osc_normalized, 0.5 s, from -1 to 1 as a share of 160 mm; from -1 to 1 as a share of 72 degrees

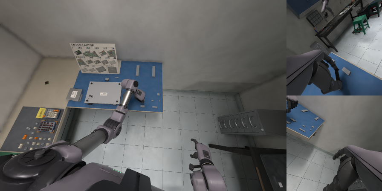R 232 -331 978, 0 0 -100, 100 0 0, 56, tips 15 -2 124, 25 95 126, 5 44 74, -11 40 66, -27 38 60. L 463 133 889, -1 -1 -100, 12 99 -1, 19, tips 16 -22 125, 22 -68 125, 5 -45 62, -12 -43 55, -28 -40 51. Base. Head 19 69. Camera 213 18 1710, 34 12 -93, 32 -95 0

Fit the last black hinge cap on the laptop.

[0.000, 0.000, 0.000, 0.000, 0.000, 0.000, -0.17, 0.000, 0.000, 0.000, 0.000, 0.000, 0.000, 0.000, 0.000, 0.000, 0.000, 0.000, 0.000, 0.000, 0.000, 0.000, -0.100, 0.193, -0.009, 0.008, 0.004, 0.422, 0.91, 0.000, 0.000, 0.000, 0.000, 0.000, 0.000, 0.000, 0.000, 0.000, 0.000, 0.000, 0.000, 0.000, 0.000, 0.000, 0.000, 0.000, 0.000, 0.000, 0.000]
